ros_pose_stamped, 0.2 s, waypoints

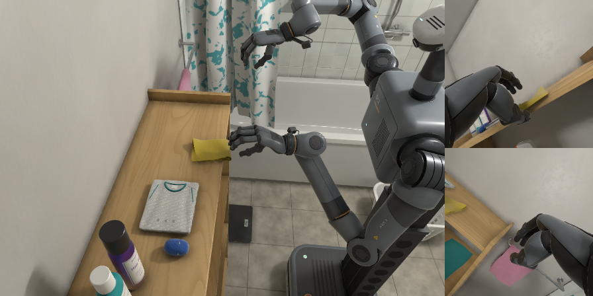R 531 -198 135, 41 8 -91, 89 17 42, 25, tips 17 26 124, 25 67 124, 6 68 124, -14 68 121. L 556 104 27, 85 13 -51, -50 -9 -86, 52, tips 17 -13 124, 27 -81 124, 6 -81 124, -16 -81 121. Camera 534 798 724, 7 -70 -71, -100 -10 0
right_pose: {position: {x: 0.5312, y: -0.1981, z: 0.1348}, orientation: {x: 0.624, y: 0.751, z: 0.166, w: 0.134}}
right_gripper: {position: 0.0249}
right_thumb: {thumb_x: 0.0166, thumb_y: 0.0261, thumb_z: 0.1237}
right_index: {index_x: 0.0254, index_y: 0.0674, index_z: 0.1244}
right_middle: {middle_x: 0.0056, middle_y: 0.0677, middle_z: 0.1244}
right_ring: {ring_x: -0.0144, ring_y: 0.0678, ring_z: 0.1212}
left_pose: {position: {x: 0.5559, y: 0.1045, z: 0.0271}, orientation: {x: -0.662, y: 0.561, z: -0.324, w: 0.376}}
left_gripper: {position: 0.0517}
left_thumb: {thumb_x: 0.0168, thumb_y: -0.0129, thumb_z: 0.1235}
left_index: {index_x: 0.0267, index_y: -0.0811, index_z: 0.1242}
left_middle: {middle_x: 0.0056, middle_y: -0.0811, middle_z: 0.1245}
left_ring: {ring_x: -0.0156, ring_y: -0.0808, ring_z: 0.1207}

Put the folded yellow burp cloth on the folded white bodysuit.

right_pose: {position: {x: 0.5317, y: -0.1988, z: 0.1347}, orientation: {x: 0.624, y: 0.751, z: 0.166, w: 0.135}}
right_thumb: {thumb_x: 0.0161, thumb_y: 0.0254, thumb_z: 0.1241}
right_index: {index_x: 0.0258, index_y: 0.0674, index_z: 0.1244}
right_middle: {middle_x: 0.0056, middle_y: 0.0673, middle_z: 0.1245}
right_ring: {ring_x: -0.0149, ring_y: 0.0678, ring_z: 0.1211}
left_pose: {position: {x: 0.5531, y: 0.1035, z: 0.0183}, orientation: {x: -0.661, y: 0.560, z: -0.327, w: 0.377}}
left_gripper: {position: 0.0521}
left_thumb: {thumb_x: 0.0169, thumb_y: -0.0126, thumb_z: 0.1235}
left_index: {index_x: 0.0271, index_y: -0.0813, index_z: 0.1243}
left_middle: {middle_x: 0.0056, middle_y: -0.0810, middle_z: 0.1245}
left_ring: {ring_x: -0.0152, ring_y: -0.0811, ring_z: 0.1207}
